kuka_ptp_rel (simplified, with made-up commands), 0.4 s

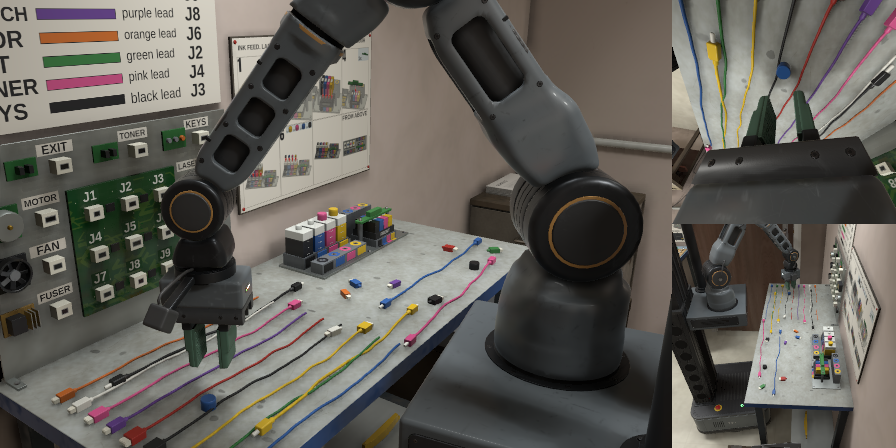R joints -22 28 116 -1 36 93, 435 151 916, 0 -1 -100, 94 34 -1, 25. Torso joints 530. Base. Camera 4 690 1301, 42 -85 -32, -90 -44 0

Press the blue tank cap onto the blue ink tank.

PTP_REL {A1 -1.98, A2 3.62, A3 -0.46, A4 0.00, A5 -3.15, A6 1.98}
